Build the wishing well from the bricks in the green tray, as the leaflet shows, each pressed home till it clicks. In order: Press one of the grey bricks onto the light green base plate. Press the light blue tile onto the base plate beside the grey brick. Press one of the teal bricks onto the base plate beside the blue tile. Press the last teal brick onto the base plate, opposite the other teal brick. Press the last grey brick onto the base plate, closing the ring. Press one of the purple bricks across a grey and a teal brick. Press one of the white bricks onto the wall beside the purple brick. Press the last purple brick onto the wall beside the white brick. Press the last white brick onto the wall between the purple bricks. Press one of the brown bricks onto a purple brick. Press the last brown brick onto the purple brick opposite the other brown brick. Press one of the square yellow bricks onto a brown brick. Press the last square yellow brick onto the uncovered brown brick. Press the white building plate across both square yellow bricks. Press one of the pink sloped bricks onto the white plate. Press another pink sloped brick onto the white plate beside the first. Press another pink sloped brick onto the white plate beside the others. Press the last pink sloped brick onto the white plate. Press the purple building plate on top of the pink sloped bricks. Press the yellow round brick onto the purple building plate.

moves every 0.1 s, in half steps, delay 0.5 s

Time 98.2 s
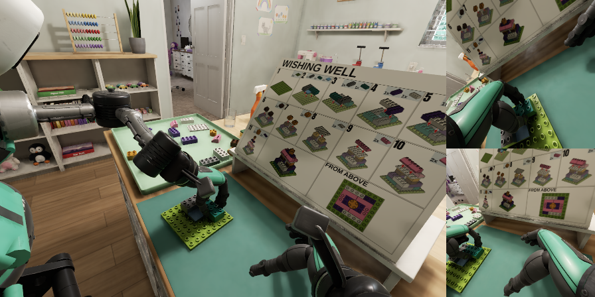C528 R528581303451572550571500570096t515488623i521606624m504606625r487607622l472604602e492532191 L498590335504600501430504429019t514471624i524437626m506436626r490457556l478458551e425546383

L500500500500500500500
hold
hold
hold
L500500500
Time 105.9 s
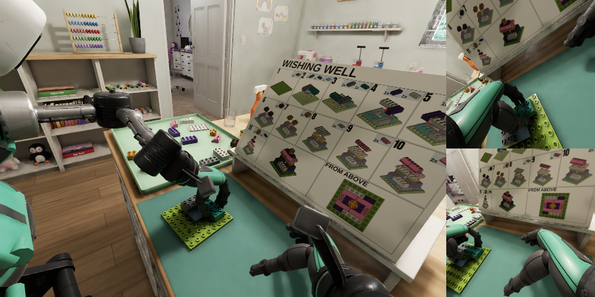C528 R529581303451572549571500570096t515488623i521606624m504606625r487607622l472604602e492532191 L498590335504600501430504429025t514474624i523433625m506433625r490457556l478458551e425546383

L499506498t505469488
L500508500
L497508500
L496506501
L497504502
L497504502
L497502505
L497500505
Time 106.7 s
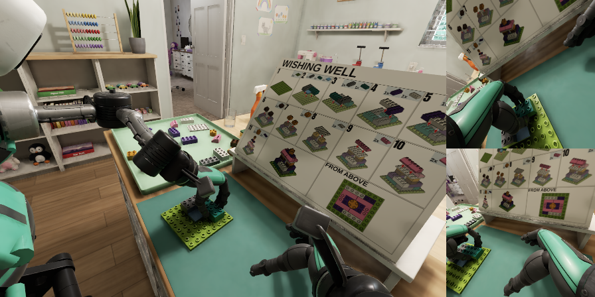C528 R528581303451572550571500570096t515488623i521606624m504606625r487607622l472604602e492532191 L498590335504600501430504429025t515473624i523433625m506433625r490457556l478458551e425546383

L498502507
L501500504500500500500
L504500505
L504502502
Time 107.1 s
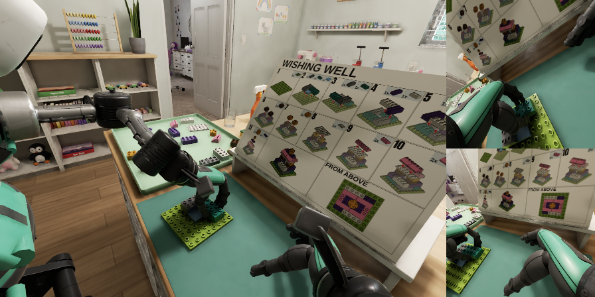C528 R529581303451572550571500570096t515488623i521606624m504606625r487607622l472604602e492532191 L498590335504600501430504429025t515473624i523433625m506432625r490457556l478458551e425546384

L503504500
L502506499
hold
L503506498
